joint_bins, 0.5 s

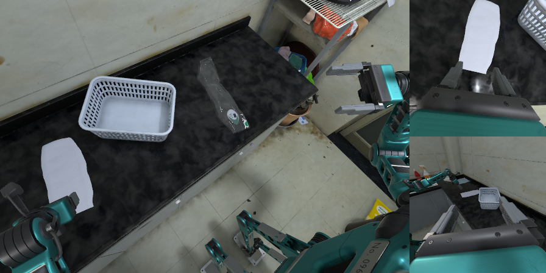R joints 15 52 34 129 -70 75 -23, 373 -259 400, 58 79 -19, 81 -56 17, 94. L joints 51 48 -30 73 -123 80 -3, 604 419 125, 46 -7 -88, -15 -99 0, 66. Torso joints 130. Camera 356 242 756, 26 -38 -89, -62 -77 15

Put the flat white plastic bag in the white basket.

128 128 128 128 128 128 128 255 137 97 116 60 122 88 91 179 128
